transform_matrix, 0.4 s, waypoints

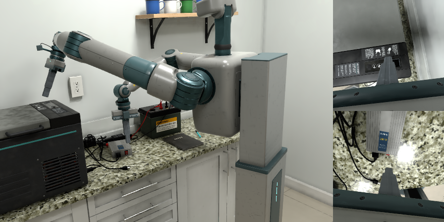R 580 27 103, -12 7 -99, -57 -82 1, 0. L 798 316 388, 12 40 -91, 95 -30 0, 0. Base. Camera -494 1108 694, 58 -77 -28, -80 -59 -4
right matrix: 0.815 -0.566 -0.121 0.580 -0.562 -0.824 0.072 0.027 -0.140 0.010 -0.990 0.103; gripper: 0.000
left matrix: 0.271 0.954 0.124 0.798 0.865 -0.298 0.403 0.316 0.422 -0.002 -0.907 0.388; gripper: 0.000
base: 0.000 0.000 0.000

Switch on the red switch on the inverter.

right matrix: 0.811 -0.570 -0.132 0.585 -0.564 -0.822 0.085 0.032 -0.157 0.005 -0.988 0.050
left matrix: 0.271 0.954 0.124 0.798 0.865 -0.298 0.404 0.316 0.423 -0.003 -0.906 0.388
